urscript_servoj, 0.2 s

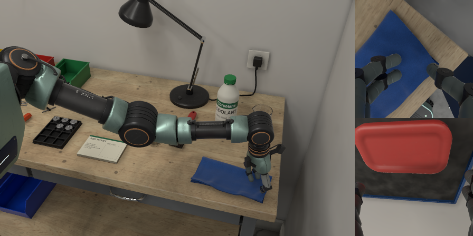R joints 46 -5 87 -14 -112 -95, 655 -238 203, 34 -15 -93, 2 99 -15, 126, tips 0 -75 146, 12 74 147, -12 74 147. L joints 55 15 41 2 -88 113, 682 416 51, 12 14 -98, 57 -82 -5, 33, tips 0 25 145, 12 -24 147, -12 -24 146. Torso joints 783. Camera 639 -389 877, -21 77 -61, 96 27 1
servoj([0.7952, -0.0916, 1.5212, -0.2477, -1.9592, -1.6541]) # right
rq_move(0) # right
set_thumb([0.000, -0.075, 0.146]) # right
set_index([0.012, 0.074, 0.147]) # right
set_middle([-0.012, 0.074, 0.147]) # right
servoj([0.9535, 0.2540, 0.7163, 0.0349, -1.5373, 1.9747]) # left
rq_move(189) # left
set_thumb([0.000, 0.025, 0.145]) # left
set_index([0.012, -0.024, 0.147]) # left
set_middle([-0.012, -0.024, 0.146]) # left
set_torso([0.783])

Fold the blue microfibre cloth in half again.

servoj([0.9405, 0.2765, 0.8054, 0.0833, -1.6225, 1.7654]) # left
rq_move(190) # left
set_index([0.012, -0.025, 0.147]) # left
